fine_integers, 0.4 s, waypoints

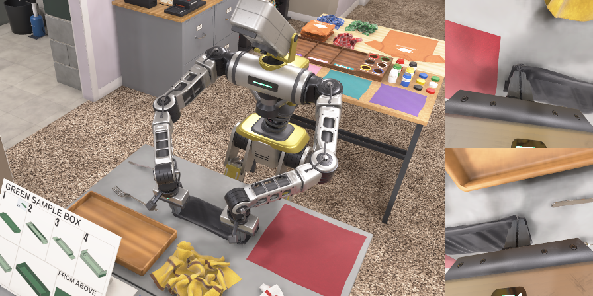R 511 -93 848, -28 0 -96, 6 -100 -2, 2. L 496 152 848, -27 0 -96, 6 -100 -2, 2. Base. Camera 1433 566 1952, -71 -38 -59, -50 86 5
51133,-9306,84786,-30985,-930,4359,187,49571,15184,84825,-31032,-928,4334,188,0,0,0

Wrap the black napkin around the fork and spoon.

51145,-9341,84091,-30918,-933,4622,7,49738,15173,84133,-30941,-913,4571,0,-18,0,1
